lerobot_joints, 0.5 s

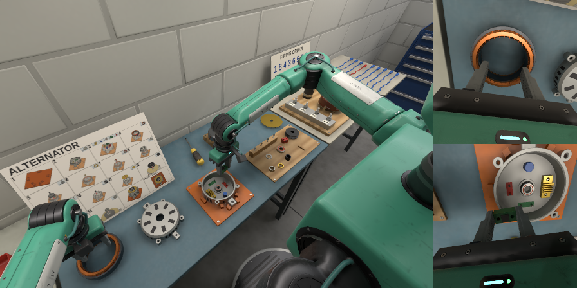R joints 98 9 -106 101 -84 74 79, 488 61 76, -1 0 -100, -18 98 0, 37. L joints 94 86 -103 106 -93 81 25, 473 540 62, 0 0 -100, 7 -100 0, 56. Torso joints 643. Base. Camera 112 369 700, 57 -41 -71, -58 -82 1
{"right_j1.pos": 98.4, "right_j2.pos": 9.4, "right_j3.pos": -106.3, "right_j4.pos": 100.9, "right_j5.pos": -83.8, "right_j6.pos": 74.0, "right_j7.pos": 79.2, "right_grip.pos": 34, "left_j1.pos": 93.7, "left_j2.pos": 85.5, "left_j3.pos": -103.3, "left_j4.pos": 106.0, "left_j5.pos": -92.6, "left_j6.pos": 80.8, "left_j7.pos": 24.8, "left_grip.pos": 51, "t1.pos": 642.6, "forward.pos": 0.0, "left.pos": 0.0, "turn_left.pos": 0.0}

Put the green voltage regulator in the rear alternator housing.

{"right_j1.pos": 96.9, "right_j2.pos": 2.7, "right_j3.pos": -106.2, "right_j4.pos": 93.7, "right_j5.pos": -83.4, "right_j6.pos": 73.5, "right_j7.pos": 83.8, "right_grip.pos": 25, "left_j1.pos": 93.8, "left_j2.pos": 85.5, "left_j3.pos": -103.3, "left_j4.pos": 106.1, "left_j5.pos": -92.6, "left_j6.pos": 80.9, "left_j7.pos": 24.9, "left_grip.pos": 51, "t1.pos": 642.3, "forward.pos": 0.0, "left.pos": 0.0, "turn_left.pos": 0.0}
